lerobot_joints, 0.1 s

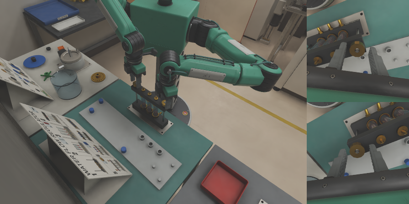R joints 142 2 -129 107 -38 54 99, 462 37 188, 0 0 -100, 52 85 0, 44. L joints 98 48 -83 114 100 -99 -159, 514 210 185, 0 0 -100, 72 69 0, 44. Torso joints 595. Camera 1052 388 826, -60 -26 -75, -42 91 2
{"right_j1.pos": 141.7, "right_j2.pos": 1.8, "right_j3.pos": -129.0, "right_j4.pos": 106.9, "right_j5.pos": -38.2, "right_j6.pos": 54.2, "right_j7.pos": 99.4, "right_grip.pos": 40, "left_j1.pos": 97.7, "left_j2.pos": 48.3, "left_j3.pos": -83.4, "left_j4.pos": 114.0, "left_j5.pos": 99.7, "left_j6.pos": -99.0, "left_j7.pos": -159.4, "left_grip.pos": 40, "t1.pos": 594.6}

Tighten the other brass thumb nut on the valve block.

{"right_j1.pos": 145.1, "right_j2.pos": 3.4, "right_j3.pos": -126.7, "right_j4.pos": 109.0, "right_j5.pos": -36.3, "right_j6.pos": 56.2, "right_j7.pos": 100.2, "right_grip.pos": 40, "left_j1.pos": 98.8, "left_j2.pos": 45.9, "left_j3.pos": -83.0, "left_j4.pos": 110.7, "left_j5.pos": 100.1, "left_j6.pos": -100.1, "left_j7.pos": -155.3, "left_grip.pos": 40, "t1.pos": 594.7}
